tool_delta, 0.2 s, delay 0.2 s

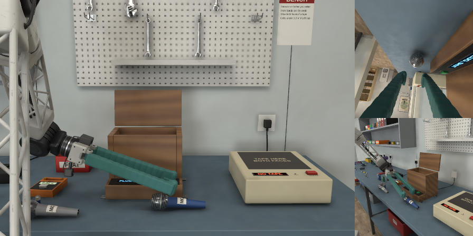R -27 379 950, 94 35 2, -3 0 100, 56. Camera 471, 0 18 98, 100 0 0

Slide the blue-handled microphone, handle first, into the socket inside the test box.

R504500503500501500500
